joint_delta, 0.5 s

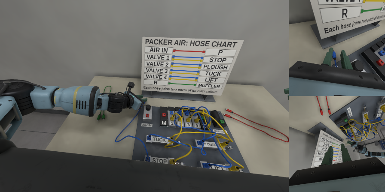R joints 102 84 -70 75 134 -88 -77, 464 -519 251, 26 70 -67, -94 34 0, 25. L joints 102 38 -107 112 15 -39 -105, 543 49 60, 63 -52 -57, -63 -77 0, 25. Torso joints 436. Base. Head 5 50. Camera 174 7 523, 64 6 -76, 9 -100 0

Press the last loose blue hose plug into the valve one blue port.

L451481505445454528511500 B500500500
